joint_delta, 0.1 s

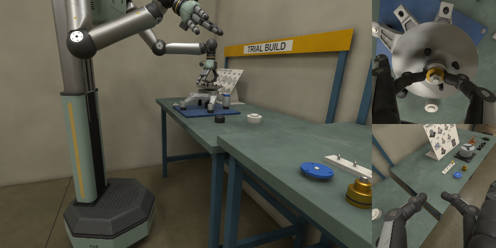R joints 7 29 -11 123 37 -77 96, 611 -396 1193, 76 -36 -54, -43 -90 0, 25, tips 0 -22 145, 23 100 131, 0 21 147, -23 102 129. L joints 35 -1 18 63 -58 -103 -96, 628 254 966, 0 0 -100, 75 66 0, 29, tips 0 25 130, 23 -87 141, 0 -21 131, -23 -84 142. Torso joints 932. Base. Camera 559 -1164 1088, -6 96 -28, 100 6 1

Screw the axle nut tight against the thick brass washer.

R500499501500499500499499t500499500i500503498m500500500r500500500 L500501499500487503486499t500499499i500499500m500501500r500500500 B500500500
